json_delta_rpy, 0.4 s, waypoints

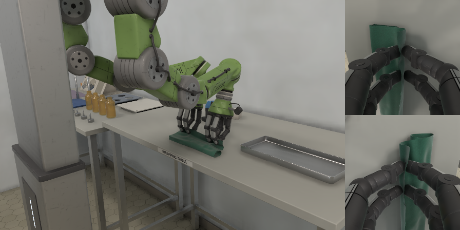R 452 -85 919, -29 0 -96, -96 0 29, 0, tips 19 -3 147, 18 10 148, -18 7 149, -18 -8 148. L 455 76 921, -29 0 -96, 96 0 -29, 0, tips 19 6 147, 18 -7 149, -18 -5 148, -18 9 148. Base. Camera -327 -847 1321, 59 76 -27, 78 -62 -4

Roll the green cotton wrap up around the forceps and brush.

{"right": {"position": {"x": 7.5, "y": -0.2, "z": -7.1}, "rotation": {"roll": 0.0, "pitch": 6.5, "yaw": 0.0}, "thumb": {"thumb_x": -0.2, "thumb_y": 18.3, "thumb_z": -10.1}, "index": {"index_x": 0.0, "index_y": -27.5, "index_z": -14.8}, "middle": {"middle_x": 0.0, "middle_y": -29.4, "middle_z": -17.3}, "ring": {"ring_x": 0.0, "ring_y": 27.7, "ring_z": -14.5}}, "left": {"position": {"x": 7.7, "y": -0.5, "z": -7.2}, "rotation": {"roll": 0.0, "pitch": 6.5, "yaw": 0.0}, "thumb": {"thumb_x": -0.8, "thumb_y": -18.8, "thumb_z": -9.9}, "index": {"index_x": 0.0, "index_y": 30.7, "index_z": -17.6}, "middle": {"middle_x": 0.0, "middle_y": 27.6, "middle_z": -16.3}, "ring": {"ring_x": 0.0, "ring_y": -28.3, "ring_z": -16.0}}, "base": {"forward": -0.1, "left": 0.0, "turn_left": 0.0}}
